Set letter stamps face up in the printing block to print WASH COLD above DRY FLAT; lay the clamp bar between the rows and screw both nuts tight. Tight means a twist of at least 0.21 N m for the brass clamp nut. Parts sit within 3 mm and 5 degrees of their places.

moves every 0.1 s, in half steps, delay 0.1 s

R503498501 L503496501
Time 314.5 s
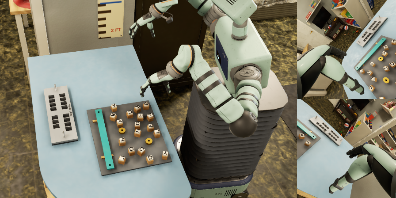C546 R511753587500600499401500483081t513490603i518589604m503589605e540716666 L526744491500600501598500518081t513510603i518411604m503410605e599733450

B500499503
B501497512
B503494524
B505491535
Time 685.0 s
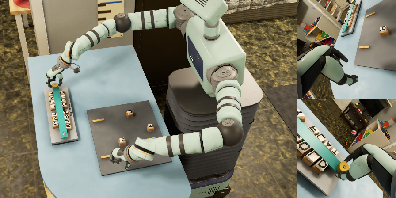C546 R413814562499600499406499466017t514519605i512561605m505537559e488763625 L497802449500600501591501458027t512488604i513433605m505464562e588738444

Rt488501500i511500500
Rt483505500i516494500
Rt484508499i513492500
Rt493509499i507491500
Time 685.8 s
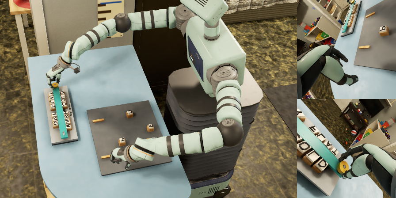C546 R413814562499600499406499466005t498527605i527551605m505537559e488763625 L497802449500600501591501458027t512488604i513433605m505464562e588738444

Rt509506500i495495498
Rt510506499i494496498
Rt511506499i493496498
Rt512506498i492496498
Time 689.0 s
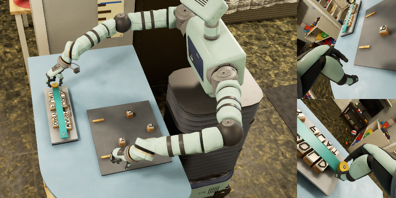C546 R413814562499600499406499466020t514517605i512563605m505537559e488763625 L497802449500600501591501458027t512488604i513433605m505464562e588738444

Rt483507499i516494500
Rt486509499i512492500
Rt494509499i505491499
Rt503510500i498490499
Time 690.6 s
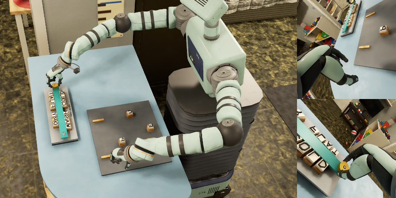C546 R413814562499600499406499466012t513523605i514558605m505537559e488763625 L497802449500600501591500458027t512488604i513433605m505464562e588738444

Rt501494500i499505500
Rt497495500i503504500
Rt490499500i510501500
Rt483504500i515496500
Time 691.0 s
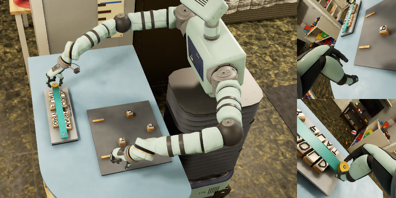C546 R413814562499600499406499466020t513517605i514563606m505537559e488763625 L497802449500600501591501458027t512488604i513433605m505464562e588738444

Rt484508499i515492500
Rt490509499i508491500
Rt500511500i501490499
Rt507511500i495489498
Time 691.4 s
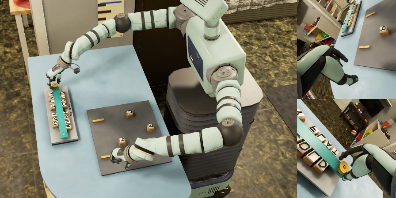C546 R413814562499600499406499466009t496524604i529555606m505537559e488763625 L497802449500600501591500458027t512488604i513433605m505464562e588738444

Rt509511500i494490498
Rt509507500i495495498
Rt509506500i495495498
Rt510505500i494496498
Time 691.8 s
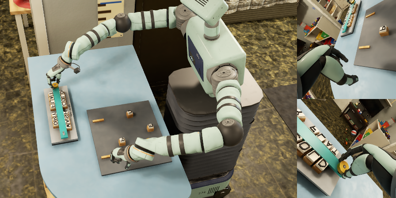C546 R413814562499600499406499466005t498526605i526551605m505537559e488763625 L497802449500600501591501458027t512488604i513433605m505464562e588738444

Rt511506499i493496498
Rt512506498i493496498
Rt512507498i492495498
Rt512508498i493494498
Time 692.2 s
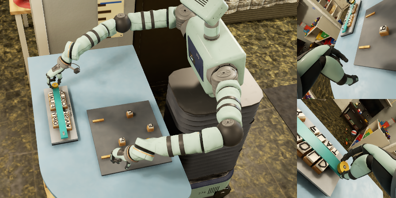C546 R413814562499600499406499466011t504523605i520556606m505537559e488764625 L497802449500600501591500458027t512488604i513433605m505464562e588738444

Ri494493498
Rt508510497
Rt503498500i497503500
Rt502495500i498505500
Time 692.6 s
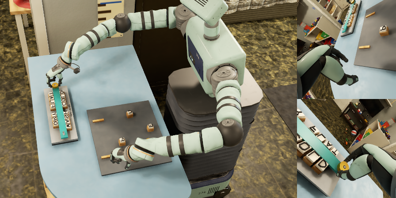C546 R413814562499600499406499466014t513521605i513558605m505537559e488764625 L497802449500600501591500458027t512488604i513433605m505464562e588738444

Rt499495500i501505500
Rt493498500i508502500
Rt486503500i514498500
Rt483507499i516493500
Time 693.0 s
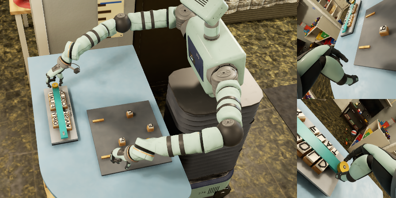C546 R413814562499600499406499466020t510517605i516563606m505537559e488763625 L497802449500600501591501458027t512488604i513433605m505464562e588738444

Rt488509499i511492500
Rt496510499i503491499
Rt504511500i496490498
Rt508511500i494489498
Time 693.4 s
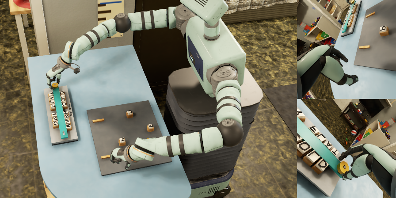C546 R413814562499600499406499466007t496525605i529554605m505537559e488763625 L497802449500600501591500458027t512488604i513433605m505464562e588738444

Rt509507500i495493498
Rt509506500i496495498
Rt510506500i495496498
Rt511506499i494496498
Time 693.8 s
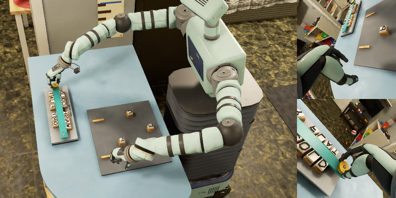C546 R413814562499600499406499466006t499526605i526552605m505537559e488764625 L497802449500600501591500458027t512488604i513433605m505464562e588738444

Rt512506498i493496498
Rt512507498i492496498
Rt512508498i492494498
Rt511509498i493493498
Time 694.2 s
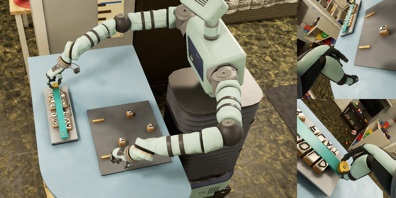C546 R413814562499600499406499466012t506522605i519556605m505537559e488764625 L497802449500600501591500458027t512488604i513433605m505464562e588738444

Rt509510497
Rt505499500i497502500
Rt503496500i499505500
Rt501496500
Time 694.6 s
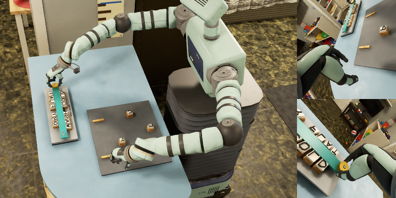C546 R413814562499600499406499466015t513520605i512559605m505537559e488764625 L497802449500600501591500458027t512488604i513433605m505464562e588738444

Rt496497500i505503500
Rt488501500i511499500
Rt483505500i516495500
Rt484508499i513493500
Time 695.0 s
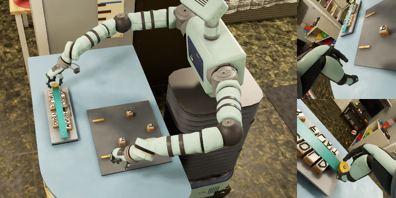C546 R413814562499600499406499466019t507517605i519562606m505537559e488763625 L497802449500600501591500458027t512488604i513433605m505464562e588738444

Rt493509499i507492500
Rt502511500i499490499
Rt508511500i495489498
Rt509508501i494492498
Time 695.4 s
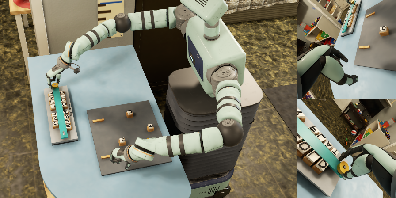C546 R413814562499600499406499466006t497526605i528552605m505537559e488763625 L497802449500600501591501458027t512488604i513433605m505464562e588738444

Rt509507500
Rt509506500i495495498
Rt510506499i494496498
Rt511506499i493496498
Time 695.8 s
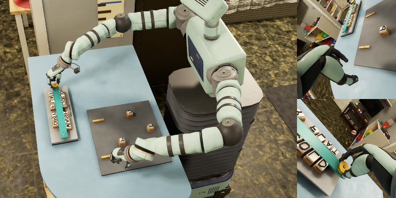C546 R413814562499600499406499466007t499525605i525552605m505537559e488763625 L497802449500600501591501458027t512488604i513433605m505464562e588738444

Rt512507498i492496498
Rt513508498i493495498
Ri494493498
Rt510510498i495492498
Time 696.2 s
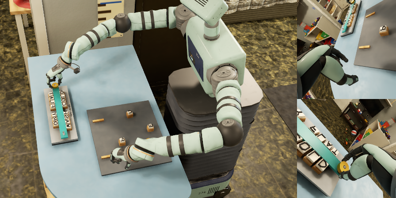C546 R413814562499600499406499466013t507521605i517557606m505537559e488764625 L497802449500600501591500458027t512488604i513433605m505464562e588738444

Rt506500500i496501500
Rt504498499i497503499
Rt503496499i499505499
Rt499497499i502504499
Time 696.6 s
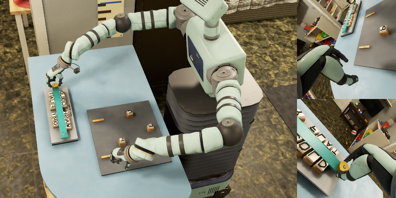C546 R413814562499600499406499466017t513519605i512560605m505537559e488763625 L497802449500600501591501458027t512488604i513433605m505464562e588738444

Rt491499500i508501500
Rt485503500i515496500
Rt483508500i515493501
Rt489509499i510492500
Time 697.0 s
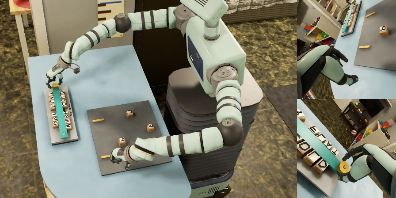C546 R413814562499600499406499466018t503518605i523561605m505537559e488763625 L497802449500600501591500458027t512488604i513433605m505464562e588738444

Rt498510500i502491500
Rt506511500i496489498
Rt509511500i494489498
Rt509507500i495494498
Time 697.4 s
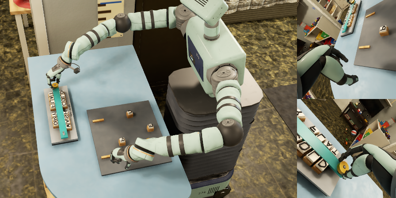C546 R413814562499600499406499466005t497526605i527551605m505537559e488763625 L497802449500600501591501458027t512488604i513433605m505464562e588738444

Rt509506500i495495498
Rt510505500i494496498
Rt509504499i494497498
Rt511504498i493497498
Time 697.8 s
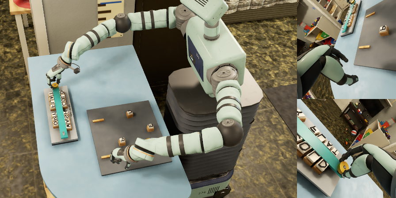C546 R413814562499600499406499466004t501527605i525551605m505537559e488764625 L497802449500600501591501458027t512488604i513433605m505464562e588738444

Rt512505498i493496498
Rt511506498i493495498
Rt510507498i494493498
hold
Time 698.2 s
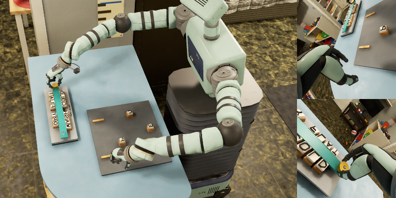C546 R413814562499600499406499466011t510523605i517557605m505537559e488764625 L497802449500600501591500458027t512488604i513433605m505464562e588738444

Rt503497500i496503500
Rt501493500i498505500
Rt499493500i499506500
R503498503t494496500i506503500
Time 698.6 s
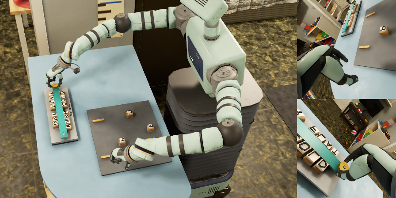C546 R413814562499600499406499466016t514520605i512561605m505537559e488763625 L497802449500600501591501458027t512488604i513433605m505464562e588738444

Rt487501500i513499500
Rt483506500i517493500
Rt486509499i512492500
Rt494510499i505491499
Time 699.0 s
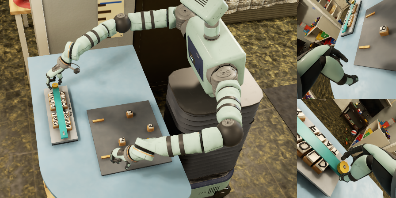C546 R413815562499600499406499466016t500519605i526560605m505537559e488764625 L497802449500600501591500458027t512488604i513433605m505464562e588738444

Rt503511500i497490499
Rt508511500i494489498
Rt509507501i494493499
Rt509506500
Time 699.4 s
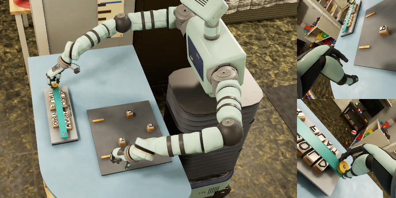C546 R413815562499600499406499466004t498527605i527551605m505537559e488764625 L497802449500600501591501458027t512488604i513433605m505464562e588738444

Rt510506500i495495498
Rt511506499i494495498
Rt512506498i493496497
Rt512506498i492496498
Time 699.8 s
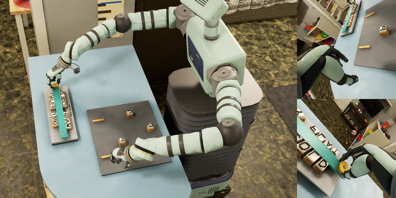C546 R413815562499600499406499466008t501525605i524553605m505537559e488764625 L497802449500600501591500458027t512488604i513433605m505464562e588738444

Rt513507498i493495498
Rt512509498i494493498
Rt510510498i495492498
Rt506500500i496502500
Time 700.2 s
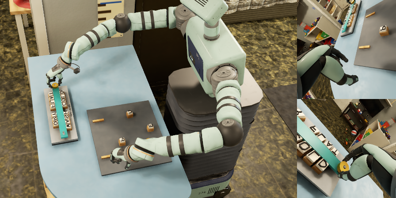C546 R413815562499600499406499466013t509521605i515557605m505537559e488764625 L497802449500600501591500458027t512488604i513433605m505464562e588738444

Rt504497500i497504500
Rt503496500i499505500
Rt497497500i503504500
Rt490500500i510501500
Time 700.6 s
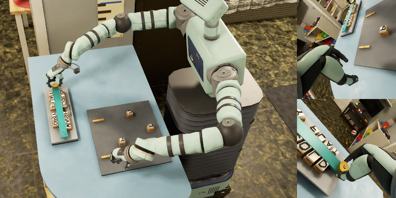C546 R413815562499600499406499466019t514518605i512562606m505537559e488764625 L497802449500600501591501458027t512488604i513433605m505464562e588738444

Rt483504500i515495500
Rt484508499i515492500
Rt491509499i508491500
Rt501511499i501491499
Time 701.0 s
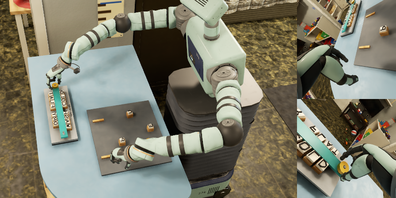C546 R413815562499600499406499466013t497521605i528558606m505537559e488764625 L497802449500600501591500458027t512488604i513433605m505464562e588738444

Rt507511500i495489498
Rt508511500i494490498
Rt509507500i495494498
Rt509506500i495495498
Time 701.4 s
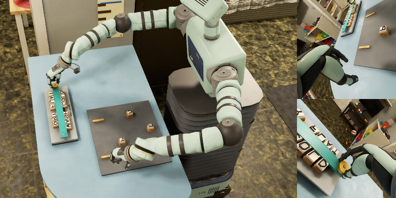C546 R413815562499600499406499466005t498526605i527551605m505537559e488764625 L497802449500600501591501458027t512488604i513433605m505464562e588738444

Rt510506499i494496497
Rt511506499i493496498
Rt513506498i493496498
Rt513507498i492495498
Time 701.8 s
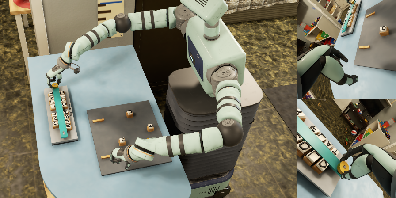C546 R413815562499600499406499466009t501524605i522554605m505537559e488764625 L497802449500600501591500458027t512488604i513433605m505464562e588738444

Rt513508498i493494498
Rt512510498i494493498
hold
Rt505499500i497503500
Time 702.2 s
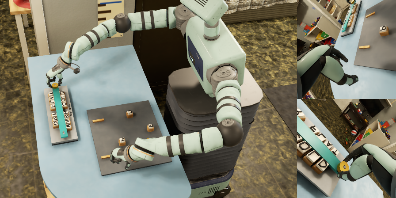C546 R413815562499600499406499466014t510520605i514558605m505537559e488764625 L497802449500600501591500458027t512488604i513433605m505464562e588738444

Rt503496500i498505500
Rt500496500i500505500
Rt493498500i507502500
Rt486503500i514498500
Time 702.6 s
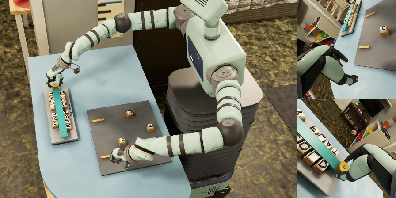C546 R413815562499600499406499466020t513517605i512562605m505537559e488764625 L497802449500600501591501458027t512488604i513433605m505464562e588738444

Rt483507499i517493500
Rt488509499i511492500
Rt496510499i503491499
Rt504511500i496490498
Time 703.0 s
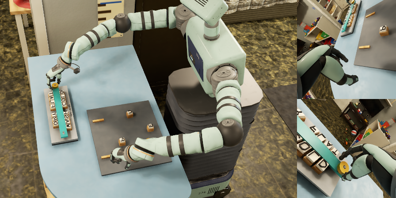C546 R413815562499600499406499466011t496523605i529556606m505537559e488764625 L497802449500600501591500458027t512488604i513433605m505464562e588738444

Rt508511500i494489498
Rt509507501i495493499
Rt510506500i496495498
Ri495495498
Rt511506499i494496498
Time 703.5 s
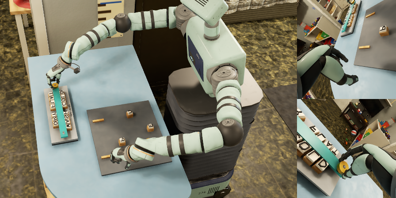C546 R413814562499600499406499466006t498526605i526552605m505537559e488764625 L497802449500600501591501458027t512488604i513433605m505464562e588738444

Rt512506498i493496498
Rt513506498i492496498
Rt513507498i493495498
Rt512508498i493493498
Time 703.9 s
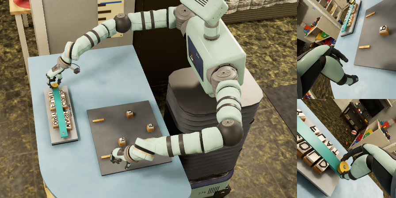C546 R413815562499600499406499466010t504523605i520555605m505537559e488764625 L497802449500600501591500458027t512488604i513433605m505464562e588738444

hold
Rt505499500i496502500
Rt503496500i498505500
Rt501495500i499505500
